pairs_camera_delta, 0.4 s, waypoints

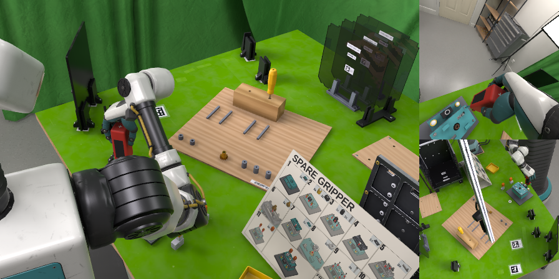R -237 1 1230, -3 76 65, -95 -23 23, 36, tips 13 22 124, 21 72 126, 4 74 126, -12 62 121, -28 67 109. Base. Camera 1088, 3 -75 -66

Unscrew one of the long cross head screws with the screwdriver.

position x=+1 y=+3 z=+2 rotation rx=-0.3 ry=+0.0 rz=+0.0 grip=-15 thumb thumb_x=+6 thumb_y=+39 thumb_z=-15 index index_x=-1 index_y=-24 index_z=-8 middle middle_x=+0 middle_y=-15 middle_z=-5 ring ring_x=+0 ring_y=+0 ring_z=+0 little little_x=+0 little_y=+0 little_z=+0 | base forward=+0 left=+0 turn_left=+0.0
